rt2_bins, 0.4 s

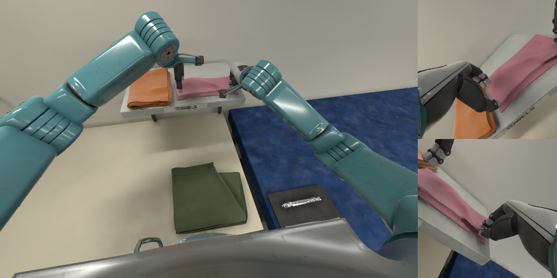R 590 -170 360, 43 -2 -90, 90 -4 44, 0, tips 16 39 126, 22 52 126, 5 51 125. L 602 24 387, 14 -1 -99, -99 5 -14, 46, tips 16 -16 124, 21 -77 125, 4 -77 125. Base. Head -8 52. Camera 107 -10 682, 61 -8 -79, -14 -99 0

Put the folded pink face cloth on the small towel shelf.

0 127 128 129 128 131 128 255 128 120 131 128 135 131 127 133 129 128 128 128 128 128 128 133 128 128 128 128 128 128 128 128 128 128 128 128 128 128
